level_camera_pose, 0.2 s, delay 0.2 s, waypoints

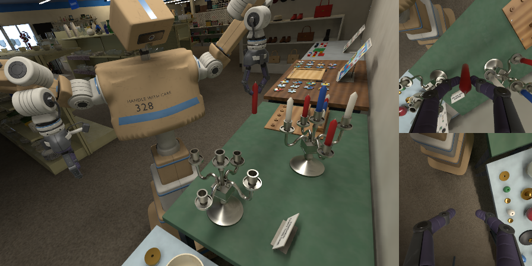R -440 376 461, 0 100 0, 58 0 -82, 38, tips 0 -28 146, 0 27 147. L 178 273 700, 0 100 0, 96 0 29, 15, tips 0 16 146, 0 -16 146. Base. Camera 637, -6 53 85, 99 12 0
R390594365500600500558500418038t500500500i500500500 L545568425500600500596500529015t500500500i500500500 B500500500

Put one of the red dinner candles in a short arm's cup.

Ri500500499 L544568425500600500596500529000t500489496i500518493 B539429488
